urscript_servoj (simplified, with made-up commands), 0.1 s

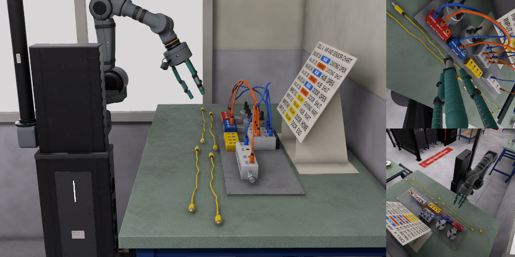R joints 44 54 -11 126 -8 44 -111, 138 -449 1023, -3 -47 -88, -1 -88 47, 51. Torso joints 683. Base. Camera -1739 -400 1444, 96 -1 -29, -2 -100 -1
servoj([0.7656, 0.9429, -0.1991, 2.1987, -0.1355, 0.7661, -1.9291])
rq_move(153)
set_torso([0.683])
set_base([0.000, 0.000, 0.0000])

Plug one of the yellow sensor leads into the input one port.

servoj([0.7800, 0.9330, -0.1837, 2.1806, -0.1513, 0.7876, -1.9539])
set_base([0.000, 0.000, -0.0001])
